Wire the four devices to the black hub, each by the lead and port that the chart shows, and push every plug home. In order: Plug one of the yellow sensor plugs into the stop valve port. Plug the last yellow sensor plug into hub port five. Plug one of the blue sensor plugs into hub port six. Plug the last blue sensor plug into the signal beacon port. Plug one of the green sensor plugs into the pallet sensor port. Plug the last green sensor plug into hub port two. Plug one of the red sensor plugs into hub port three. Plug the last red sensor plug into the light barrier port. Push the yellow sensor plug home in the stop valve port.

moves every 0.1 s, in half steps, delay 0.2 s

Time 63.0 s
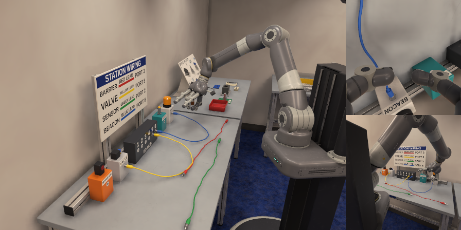C523 R527647610461590479440458432022t500476657i530625657m500521659r470625657e620537569

R556508424509554482500t500499501i500505496m500503502r500502498e509446380
R561508423507556481500i500509492
R555508425506554479500
R552508431505552481500i500504496
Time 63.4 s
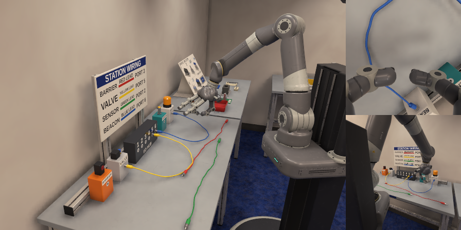C523 R538649596467594498415469457019t500477657i530620661m500520659r470623658e622527550

R551508434502550480500i500502498
R552508431498552478500
R549514431496552480500
R547524435495548481500
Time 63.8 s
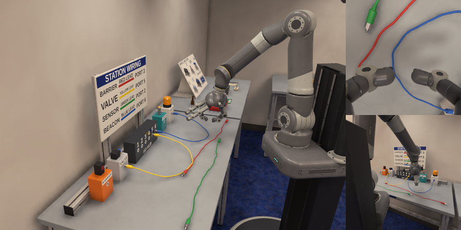C523 R551651579485598512401485500022t500476658i530623659m500521660r470624657e624522525

R539534450496536485500
R524544469497522490500
R511546485496512495500
R503538495
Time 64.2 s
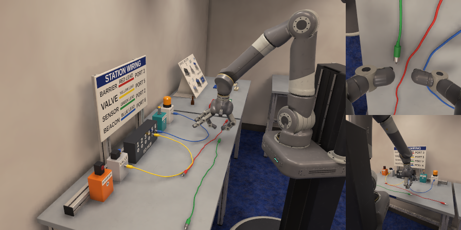C523 R560659568499599512404495528022t500476658i530623659m500521660r470624657e623522524

R502522499
R500508500
hold
hold
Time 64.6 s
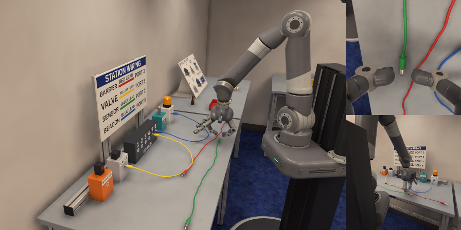C523 R560664567499599511405496530022t500476658i530623659m500521660r470624657e621522529

R500524503
R501546504500502500500
R501548504
R500536500e481512539
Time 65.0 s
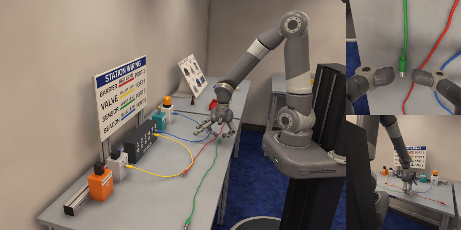C523 R560669568500599511405496530022t500476658i530623659m500521660r470624657e617524535

R502524499
R500516500
R500510500
Rt500504501i500502498m500496500
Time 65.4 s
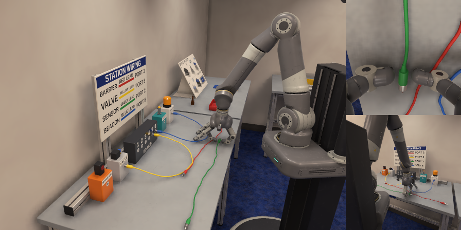C523 R561675568500599511405496531021t500477657i530623659m500521660r470624657e614526541

hold
Rm500496501
Rt500502502m500496501
Rt500502502m500496501
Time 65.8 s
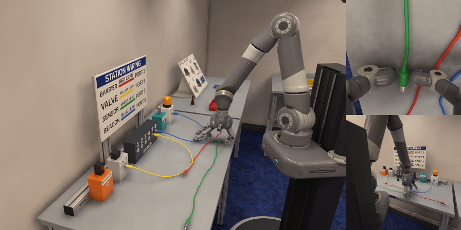C523 R561675568500599511405496531014t500480656i530622659m500518659r470624657e614526541

hold
Rt500502502m500501501
Rt500501500i500502498m500496498r500499501
R500502500t500506497i500499501m500487493r500495504
R499492498t500511494i500495504m500479487r500493506
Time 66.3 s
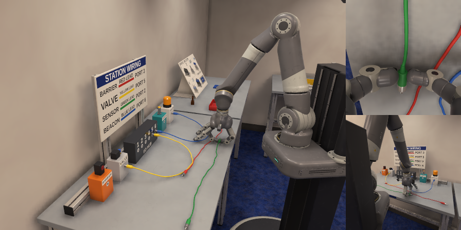C523 R561675568500599511405496531010t500482656i530622659m500515659r470624657e614526541

R499476498t500512493i500492506m500479486r500492506
R500458500t500514493i500491507m500478487r500492506
R501454502i500492506r500492506
R500460500i500492505r500492505
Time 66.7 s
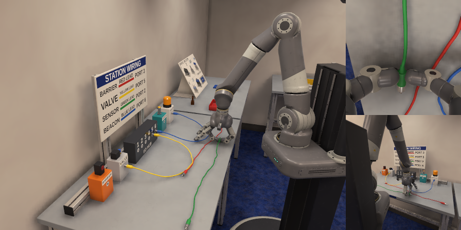C523 R560673568500599511405496530006t500483656i530617663m500512658r470618662e616525538

R499472498i500494504r500492505
Ri500495503r500492505
R498498501i500494503r500492505
Ri500495503r500492504
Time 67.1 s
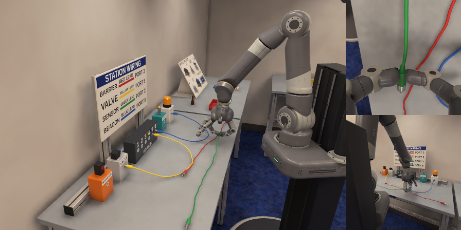C523 R561664568499599511405496530005t500483656i530607670m500512659r470609668e621522530

Ri500495502r500491504
Ri500495502r500493504
hold
Ri500495502
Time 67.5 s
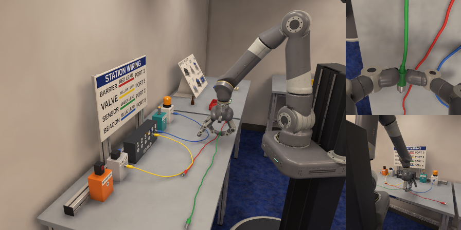C523 R560664568499599511405496531005t500483656i530601674m500512659r470598674e621522530

hold
hold
hold
hold
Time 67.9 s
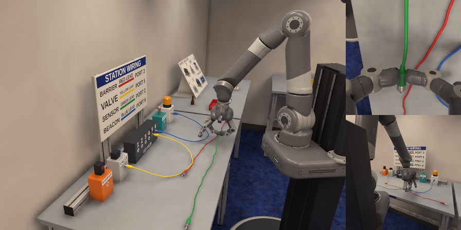C523 R560664568499599511405496531005t500483656i530595676m500512659r470595677e621522530

R498474501500498500500
R491448505501492502500
R470450514503474510500
R449468527503454519500
R437486534500446521500
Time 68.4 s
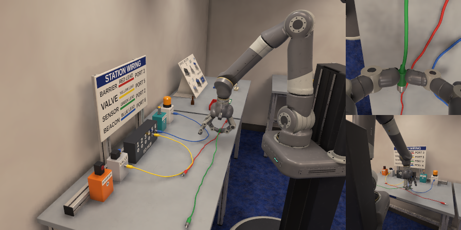C523 R559657568497599512403494525005t500483656i530595676m500512659r470595677e624521523

R436496535500444521500
R439500536498446523500e492508559
R441500536495448522500e496512573
R439500536492446525500e500520597
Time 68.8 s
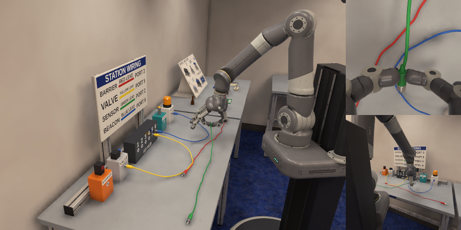C523 R545654575478597507403479485005t500483656i530595676m500512659r470595677e622522531

R434502537491444523500
R434500537487442522500e496544626
R433500535484440521500e482554622
R434502534484442518500e466562612
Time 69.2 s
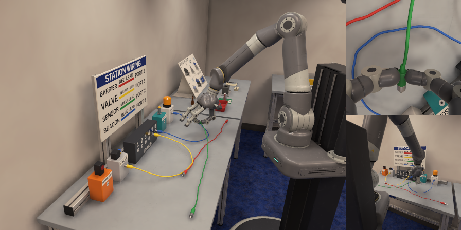C523 R531654582463592488422463449005t500483656i530595676m500512659r470595677e622529555

R436502533483446514500e460574609
R439504533482450513500e458586606
R439510533483454511500
R441520529485462507500
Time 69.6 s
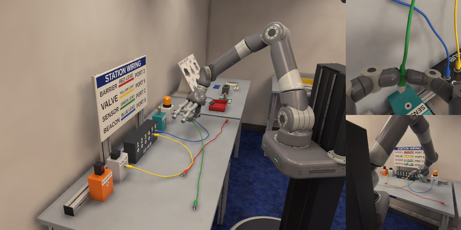C523 R517653589464584460456447428005t500483656i530595676m500512659r470595677e613545579

R447532521491478505500
R456534516
R466522510500500500500
R477510506
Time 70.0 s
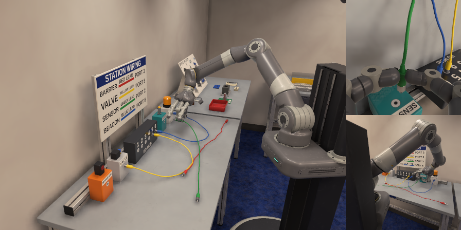C523 R505659595472578444476438425005t500483656i530595676m500512659r470595677e602563591

R490504503
R498500501
hold
hold
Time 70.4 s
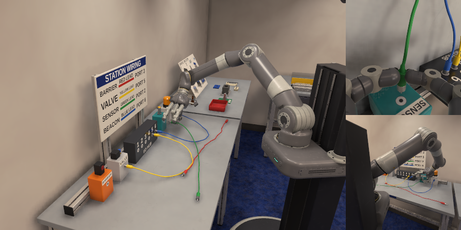C523 R501661596472578444476438425005t500483656i530595676m500512659r470595677e599565592

hold
R491498502
R481498505500498500500
R478500505
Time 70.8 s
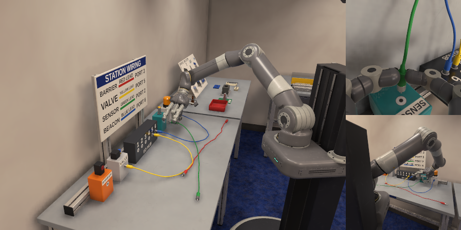C523 R501661596472578445476438425005t500483656i530595676m500512659r470595677e598566592

R483500504
R487498506
R488498505
R487498503
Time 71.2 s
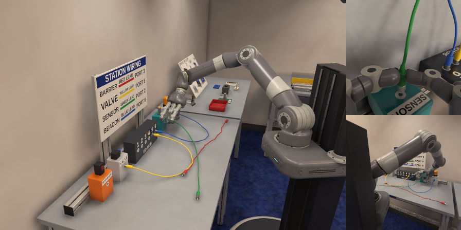C523 R497660598472578444476438425005t500483656i530595676m500512659r470595677e595569592

R487498503
R484498506
R481498505
R483498504
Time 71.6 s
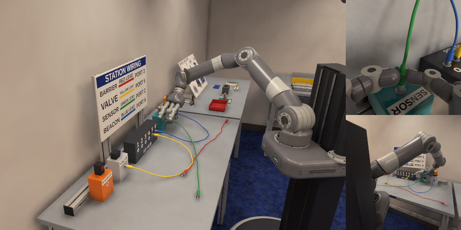C523 R495660598473578444476438425005t500483656i530595676m500512659r470595677e593570592

Rt500514492m500479487
Rm500478486
hold
hold
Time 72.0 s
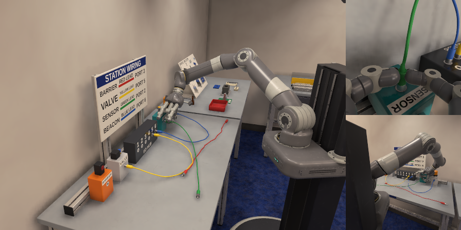C523 R494660599472578444476438425005t500483656i530595676m500512659r470595677e592571592

hold
R496496501
R502496499
R502496499
Rt500510495m500483490
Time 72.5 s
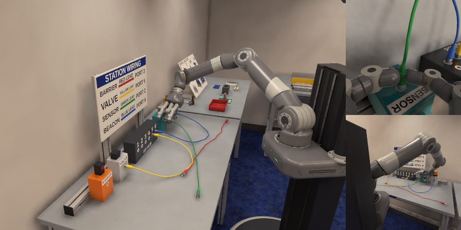C523 R494660599472578444476438425005t500483656i530595676m500512659r470595677e593570592

Rt500504498m500494497
Rt500499500m500501500
R497498500t500498500m500502500
Rt500497499m500503499
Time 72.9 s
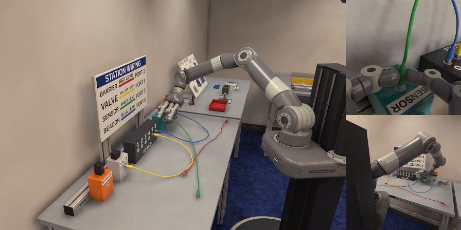C523 R494660599472578444476438425007t500482657i530595676m500513660r470595677e593570592

R500500500t500496499m500504499
Rt500491501i500514493m500509500r500515492
Rt500494501i500520489m500508501r500517491
Rt500497501i500522486r500517490
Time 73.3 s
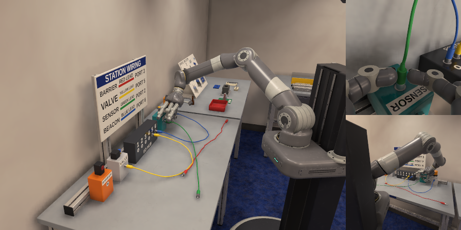C523 R494660599472578444476438425016t500478657i530597675m500517659r470597676e593570592

Ri500515489r500513491
R503496500i500511491r500510492
R513476510r500510492
R526454512500498500500i500504496r500508493
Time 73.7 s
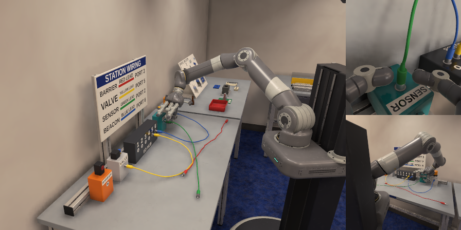C523 R494660599472578444476438425025t500475657i530620661m500523660r470617664e593570592

R539436491502492499500i500502498
R542432460506486498500i500502499
R535454421510474497500r500503497
R528482393513462497500r500502498
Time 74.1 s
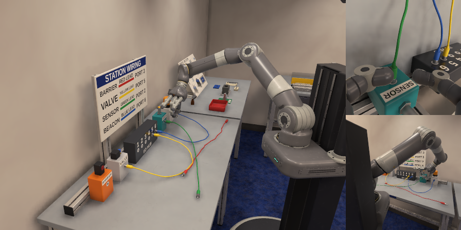C523 R501647596475580445480440422025t500475658i530624657m500523660r470622659e599560588

R522500380513458497500t500502499i500497502m500497499r500501499
R522504377516456497500t500501500i500499500m500500501r500503498
R522504377516456500500t500503499i500498501m500496498r500502498
R521506378514456501500t500501501i500502499m500500501r500503497
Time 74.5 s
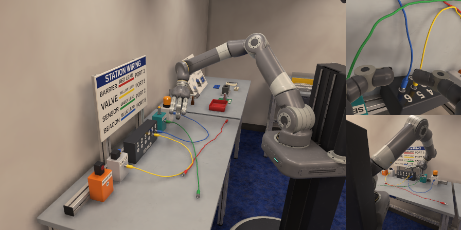C523 R507646575490585448501448415023t500475657i530623658m500522660r470621660e599551580

R521506378514456501500
R522506380515456503500
R522506377515456506500m500501500
R520506377514458507500
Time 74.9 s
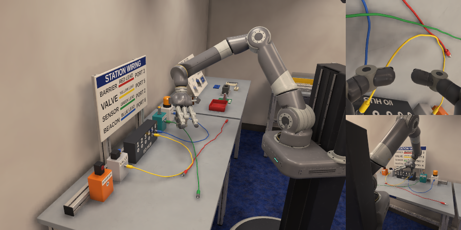C523 R513647545506591460535460415021t500476658i530625657m500521660r470624657e597541565

R520506377512458508500
R522506380511456509500
R522504380511456509500
R521504381510458512500
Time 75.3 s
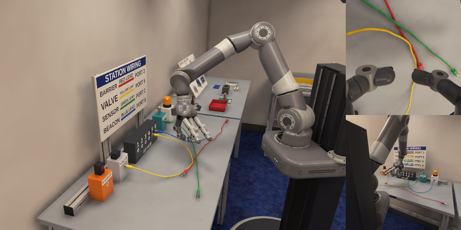C523 R517649521511595471561470426022t500476658i530625657m500522660r470625657e595537556

R521508381509458514500
R523508381507458512500
R522508380506458513500
R522510383504458515500e476502462
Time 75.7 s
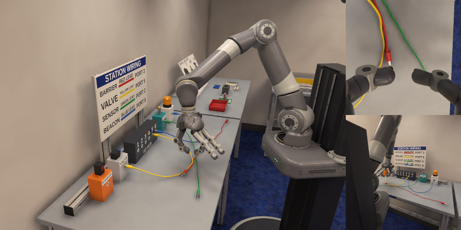C523 R522651492510598484586483452022t500476658i530625657m500522660r470625657e591534542

R520514392503462513500e472508466
R517522408502468512500e467510467
R511536436501476510500
R506546464499486506500
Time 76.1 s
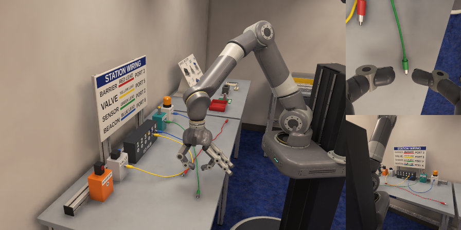C523 R527655468504599489598494479022t500476658i530625657m500522660r470625657e584535534

R503542487
R500530497
R498516501
hold
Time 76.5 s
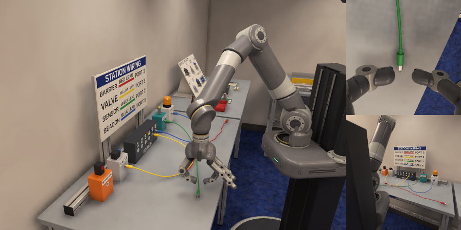C523 R527663463503599490599496485022t500476658i530625657m500522660r470625657e578539532

hold
R501498502
R501502502
R498524501500498500500
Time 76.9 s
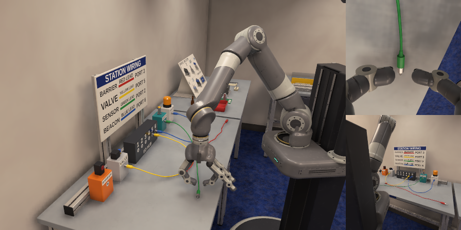C523 R527664463502599489599496485022t500476658i530625657m500522660r470625657e578539532

R497544503
R497546503
R501538502
R503526500
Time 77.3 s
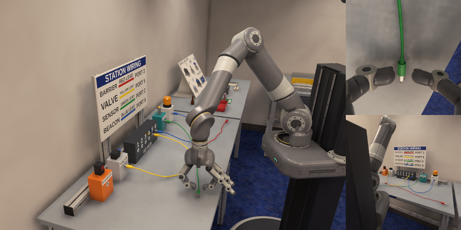C523 R527672464503599489599496486022t500476658i530625657m500522660r470625657e573542531

R500516500
R500508500t500499500
hold
R501506502500500500500t500503501m500495500
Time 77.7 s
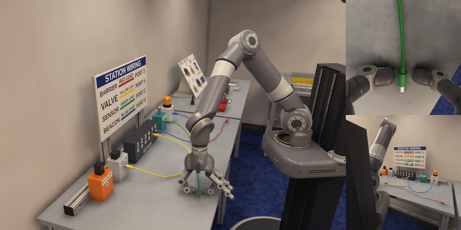C523 R527675464502599489599496486021t500477657i530625657m500522660r470625657e571543531

R501506502m500496501
Rm500496501
Rt500503501m500496501
Rm500496501
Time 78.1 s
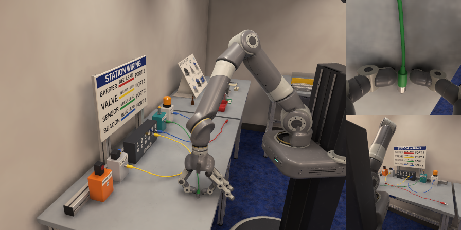C523 R527675464502599489599497486014t500480657i530625657m500518659r470625657e572543531

Rt500502501m500496501
Rt500499501m500501500
Rt500503498i500498501m500492496r500497503
R500502500t500509495i500495504m500484490r500493506
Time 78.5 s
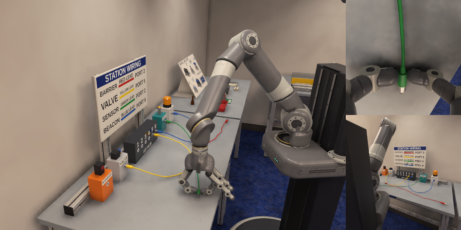C523 R527675464502599489599497486010t500481657i530625657m500515660r470625657e572543531

R500492500t500513493i500493506m500477486
R500474500i500492506m500480487r500492506
R500458500t500514493i500492506m500479487r500492506
R500454500i500492506m500479488r500492506
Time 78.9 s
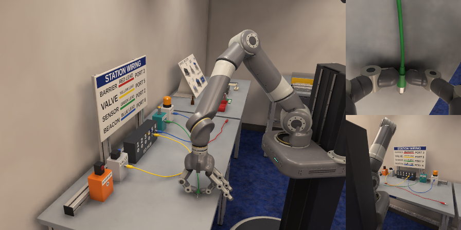C523 R527673464502599489599497486006t500483656i530618663m500512658r470618663e573542531

R500460500t500514493i500492505r500492505
R499472498i500492505m500478487r500492505
Ri500492505m500478486r500492505
R500498500i500492505r500492505
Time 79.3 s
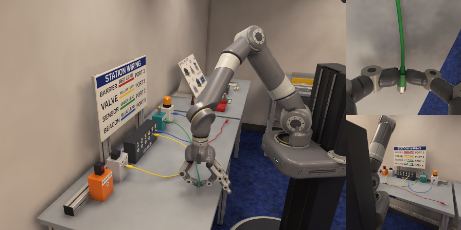C523 R527664464502599489599497486005t500483656i530608669m500512659r470608670e578539532

Ri500492505r500492504
hold
hold
R497472503499502498500r500496501
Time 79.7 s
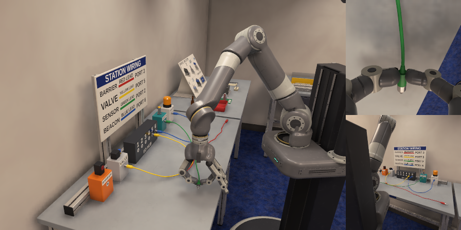C523 R527664464502599489599496486005t500483656i530600674m500512659r470599674e578539532

R493448511499508496500
R481450534498526488500
R465468552495544481500
R456486566491554476500
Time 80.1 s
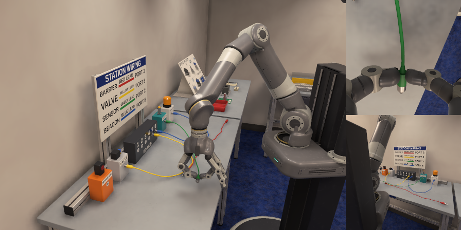C523 R526657465504599489598494481005t500483656i530598675m500512659r470595676e581537533

R456498568487556475500
R456502568485556476500
R454502570483558480500
R454500570480558483500
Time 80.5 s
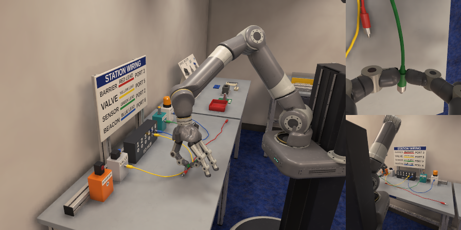C523 R517654479514596477580475445005t500484656i530598675m500512659r470594676e580540541

R457500570479556484500
R457502570478556487500
R457500567475556489500
R457500567475556492500
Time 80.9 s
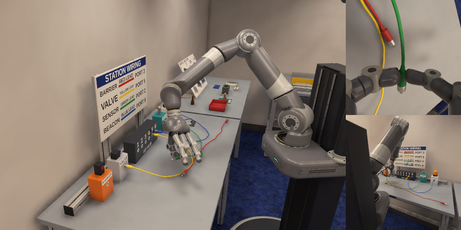C523 R505654496511588454540454421005t500484656i530598675m500512659r470594676e580546556

R456500568475556495500
R457500567473556499500
R456502566474556503500
R455508564477552504500
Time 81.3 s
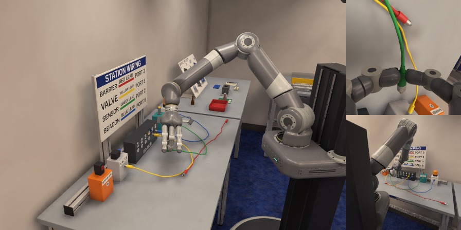C523 R495653510491577437502437423005t500484656i530598675m500512659r470594676e585551569

R452518555480544504500
R454528538488528505500
R458534522495512504500
R465528511
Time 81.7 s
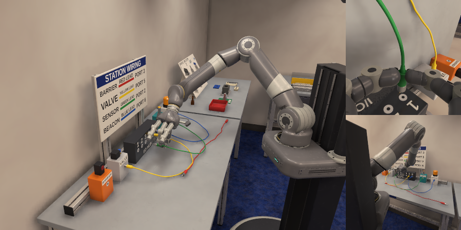C523 R484656522468567433480426436005t500484656i530598675m500512659r470594676e588557579

R472516507
R487504503
R497500500
hold
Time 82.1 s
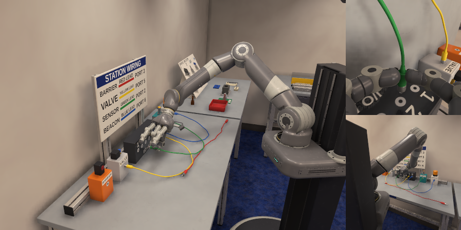C523 R478661524467566433480426436005t500484656i530598675m500512659r470594676e584563581

hold
R490500503501504502500
R480500507500506503500
R480500507
R484500506
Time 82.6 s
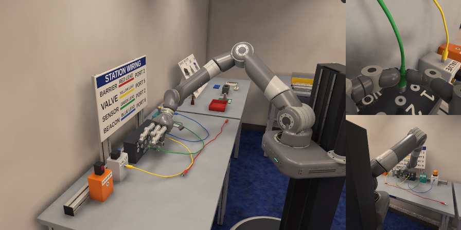C523 R476660525465566434479426436005t500484656i530598675m500512659r470594676e583563581

R487500503
R487498503501500502500
R485498504
R485498504
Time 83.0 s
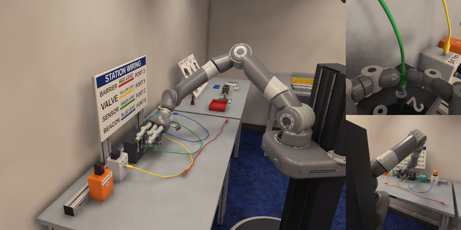C523 R473661526464566434479425437005t500484656i530598675m500512659r470594676e581565580

R484498506
R482498507
R484498506
hold
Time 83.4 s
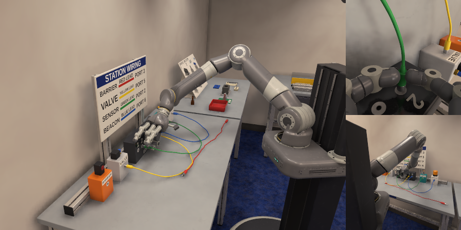C523 R471660526464566434479426437005t500483657i530598675m500512659r470594676e579566580

hold
R495496504
R500496503
R501498502
